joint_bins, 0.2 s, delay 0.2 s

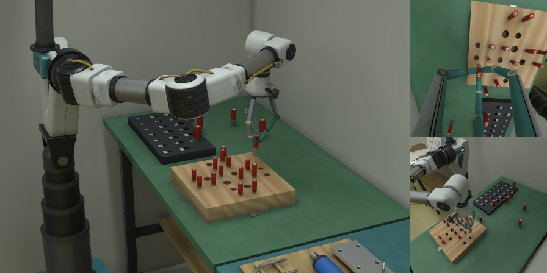R joints 105 63 -93 88 -85 99 50, 538 -355 999, -3 0 -100, -91 42 2, 11, tips 0 -10 198, 11 6 198, -11 6 199. Torso joints 317. Base. Camera -356 -1986 1819, 37 84 -40, 91 -41 0

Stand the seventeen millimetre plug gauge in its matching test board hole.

127 128 128 129 127 127 128 0 128 128 128 128 128 128 128 128 128 128 128 128 128
